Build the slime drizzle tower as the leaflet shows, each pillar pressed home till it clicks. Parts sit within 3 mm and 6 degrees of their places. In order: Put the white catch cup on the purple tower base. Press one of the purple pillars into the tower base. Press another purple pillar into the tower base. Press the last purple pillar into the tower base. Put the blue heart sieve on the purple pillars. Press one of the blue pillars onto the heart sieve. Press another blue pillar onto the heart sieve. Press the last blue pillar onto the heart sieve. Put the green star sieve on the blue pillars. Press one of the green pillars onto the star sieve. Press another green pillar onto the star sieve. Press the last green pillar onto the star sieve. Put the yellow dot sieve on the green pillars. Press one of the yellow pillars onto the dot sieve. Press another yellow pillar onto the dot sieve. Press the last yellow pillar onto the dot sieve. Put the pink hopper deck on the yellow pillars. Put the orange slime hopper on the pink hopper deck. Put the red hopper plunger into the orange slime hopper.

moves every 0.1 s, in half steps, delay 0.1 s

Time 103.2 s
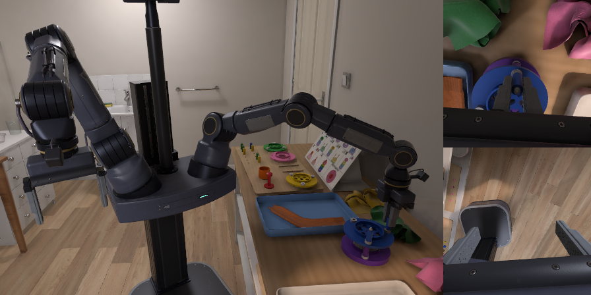C520 R421580377500600500413500450110e390499445 L627636441501600500510499401014e560551473

hold
hold
L496518503
hold
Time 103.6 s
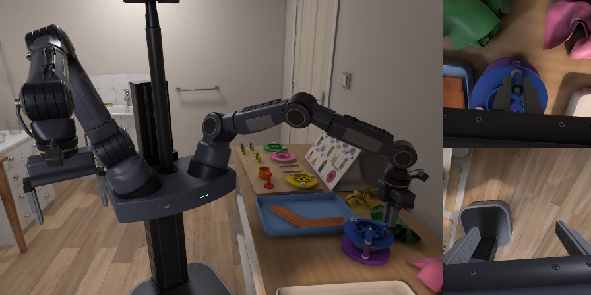C520 R421580377500600500413500450110e390499445 L627636441501600500510499401014e560551473

hold
L496506504
L495496506
L496500504
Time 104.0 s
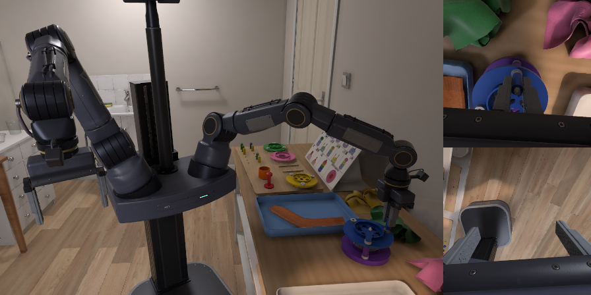C520 R422580377500600500413500450110e390499445 L627636441500600500510500401014e560551473

L496506503
L497510501
L499510502
L499506502
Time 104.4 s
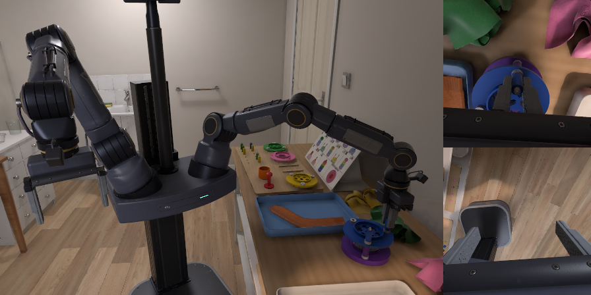C520 R422580377500600500413500450110e390499446 L627638441500600500510500401014e560551473

hold
hold
L498506504500500500514
hold
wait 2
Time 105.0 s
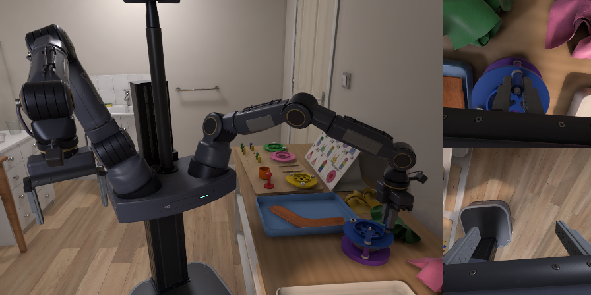C520 R422580377500600500413500450110e390499446 L627638441500600500510500401028e561551473

L497480501
L497450501
L496422509e485460504
L491408522
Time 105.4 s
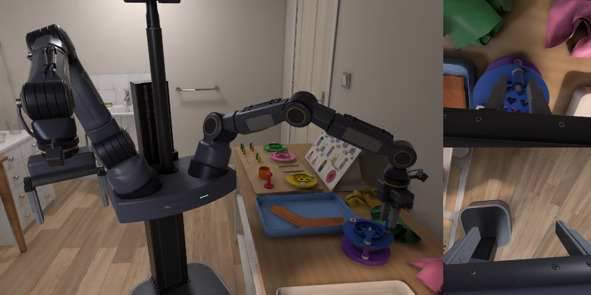C520 R422580377500600500413500450110e390499446 L627632442500600500510500401028e559546473

L483424547
L470460579
L459492600
L455502609
